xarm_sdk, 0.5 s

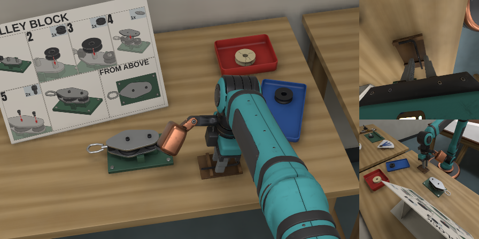R 358 -516 872, 18 6 -98, -42 91 -2, 24. Base. Camera 154 231 1877, 25 -63 -74, -95 -30 -6
arm.set_servo_cartesian([358.0, -516.0, 872.4, -178.9, 10.6, -154.9])
arm.set_gripper_position(189)
base.move(0.0, 0.0, 0.0)

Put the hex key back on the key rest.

arm.set_servo_cartesian([346.1, -498.1, 965.4, -179.8, 1.9, -155.2])
arm.set_gripper_position(482)
base.move(0.0, 0.2, 0.0)
